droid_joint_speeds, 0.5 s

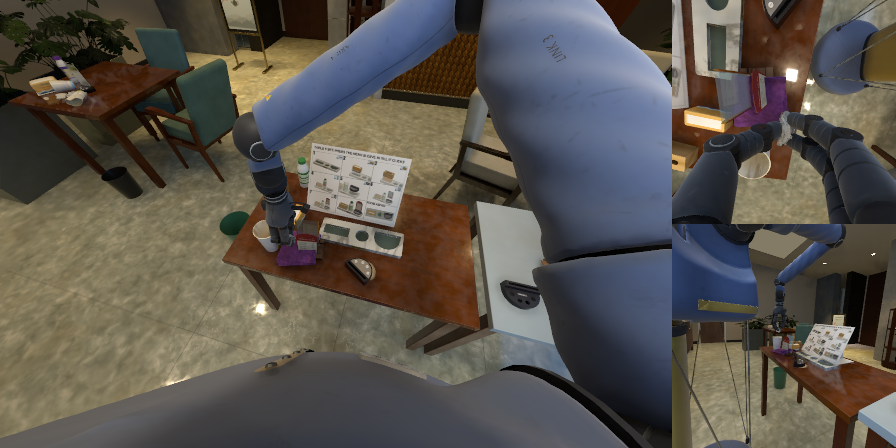R joints 108 -3 -114 114 -61 7 30, 523 191 980, 0 0 -100, -100 9 0, 3, tips 0 -13 176, 15 13 178, -15 13 178. Torso joints 780. Base. Camera 131 5 1587, 59 5 -80, 8 -100 0

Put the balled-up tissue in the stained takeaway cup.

[-0.11, -0.30, -0.06, -0.59, 0.02, 0.15, -0.23, 0.98, 0.000, 0.000, 0.000, 0.000, 0.000, 0.000, 0.000, 0.000, 0.000, -0.001, 0.000, 0.000, 0.000]
